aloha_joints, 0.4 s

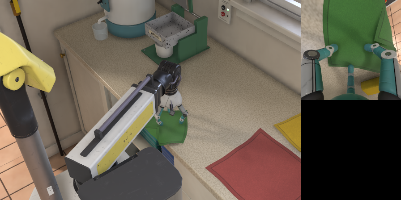R joints 66 11 11 0 -90 -94, 238 -424 915, 1 0 -100, 88 47 1, 74, tips 0 -45 147, 40 23 146, -38 22 146. Torso joints 681. Camera -737 270 2114, 63 -39 -67, -57 -82 -6
[1.157, 0.011, 0.011, 0.008, -1.565, -1.649, 0.52, 0.000, -0.045, 0.147, 0.040, 0.023, 0.146, -0.038, 0.022, 0.146, 0.681]

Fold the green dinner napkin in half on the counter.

[1.150, 0.007, 0.007, 0.008, -1.564, -1.641, 0.53, 0.000, -0.045, 0.147, 0.042, 0.024, 0.147, -0.039, 0.022, 0.146, 0.681]
